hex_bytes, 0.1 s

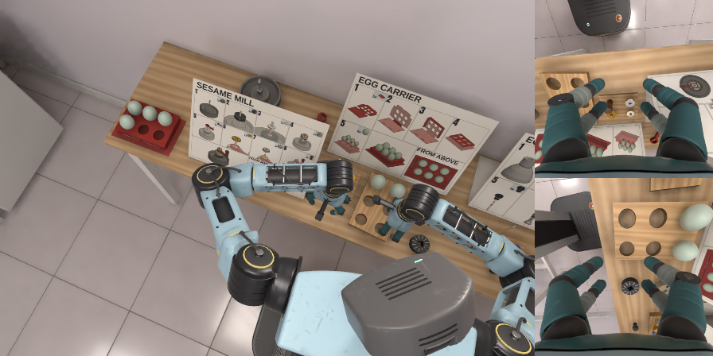R 361 1094 242, 0 100 0, 46 0 89, 52, tips 19 -35 131, 19 34 131, -19 34 131, -19 -35 131. L 172 1089 304, 0 100 0, -89 -1 46, 49, tips 19 32 131, 19 -33 131, -19 -33 131, -19 33 131. Base. Camera 1235, 0 95 33, 100 0 0

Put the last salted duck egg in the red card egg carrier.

8018BB80A7D37EC8018878008008008008008008008008008008008008008008008008008008F3800800800800800800800800800800800800800800800
